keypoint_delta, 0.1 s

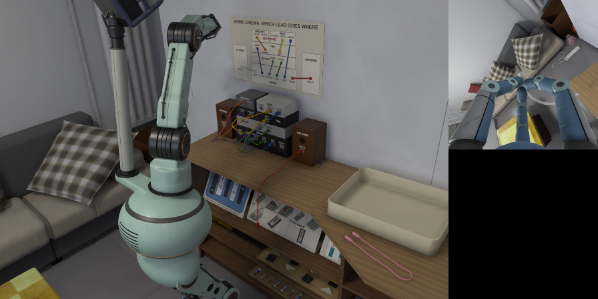R -247 403 1837, -67 55 50, 44 83 -33, 3, tips 0 -9 146, 8 5 137, -10 3 137. Base. Camera 923, -3 45 89, 100 7 0

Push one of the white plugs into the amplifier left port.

R499498527534508530528500530t500507497i489495493m511496493
